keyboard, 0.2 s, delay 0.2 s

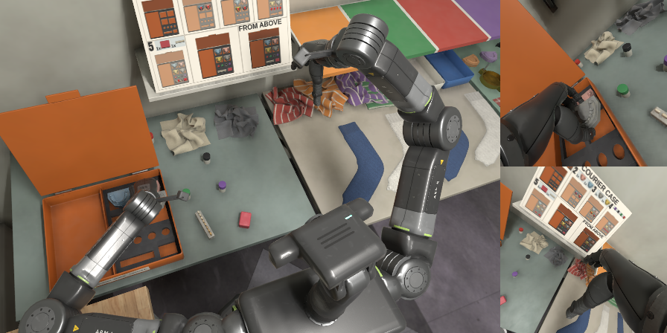R 172 595 589, 0 100 0, -34 0 94, 96, tips 15 -12 123, 21 106 124, 4 106 125, -13 107 122, -28 104 102. L -224 1006 466, 0 100 2, 29 2 -96, 37, tips 14 -11 124, 14 -81 125, 6 -45 63, -10 -42 56, -22 -42 51. Base. Camera 1901, 6 86 51, 100 -7 0

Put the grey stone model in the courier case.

L> a3 f16 s2 q1 x15
